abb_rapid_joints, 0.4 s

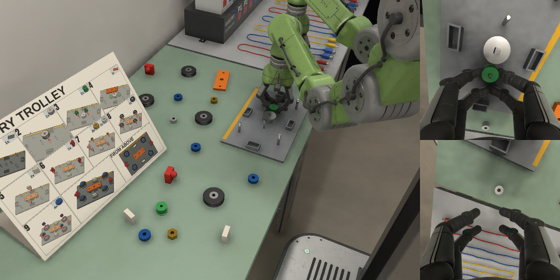R joints 30 -19 53 75 126 140 74, 402 -383 83, 0 0 -100, 93 38 0, 33, tips 18 -25 147, 18 24 146, -18 25 146, -18 -25 146. L joints -52 16 15 68 137 124 23, 375 -174 25, 0 0 -100, 97 24 0, 21, tips 18 18 147, 18 -19 146, -18 -6 142, -18 7 142. Torso joints 813. Base. Camera 139 765 785, 31 -65 -69, -90 -44 0
T_ROB_R: MoveAbsJ [30.0,-18.7,52.5,75.1,126.0,140.3,73.7], vmax, fine, tool0;
T_ROB_R: g_MoveTo 32.9;
T_ROB_R: Set_thumb [18.2,-24.5,146.5];
T_ROB_R: Set_index [18.4,24.4,146.1];
T_ROB_R: Set_middle [-18.4,24.7,146.4];
T_ROB_R: Set_ring [-18.4,-24.7,146.4];
T_ROB_L: MoveAbsJ [-51.6,16.4,14.8,68.4,136.9,123.7,22.5], vmax, fine, tool0;
T_ROB_L: g_MoveTo 21.4;
T_ROB_L: Set_thumb [18.4,18.4,146.6];
T_ROB_L: Set_index [18.4,-19.0,146.1];
T_ROB_L: Set_middle [-18.4,-5.6,141.7];
T_ROB_L: Set_ring [-18.4,6.5,141.8];
Set_torso [813.0];
Set_base [0.0,0.0,0.0];

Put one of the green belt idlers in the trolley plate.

T_ROB_R: g_MoveTo 33.0;
T_ROB_R: Set_thumb [18.2,-24.7,146.6];
T_ROB_R: Set_index [18.4,24.7,146.2];
T_ROB_R: Set_middle [-18.4,25.4,146.2];
T_ROB_R: Set_ring [-18.4,-24.1,146.7];
T_ROB_L: MoveAbsJ [-51.7,16.6,14.3,68.1,137.5,122.7,23.2], vmax, fine, tool0;
T_ROB_L: g_MoveTo 6.4;
T_ROB_L: Set_thumb [18.4,3.1,140.3];
T_ROB_L: Set_index [18.4,1.1,138.3];
T_ROB_L: Set_middle [-18.4,0.2,139.2];
T_ROB_L: Set_ring [-18.4,0.4,139.2];
Set_base [-0.2,-0.1,0.0];
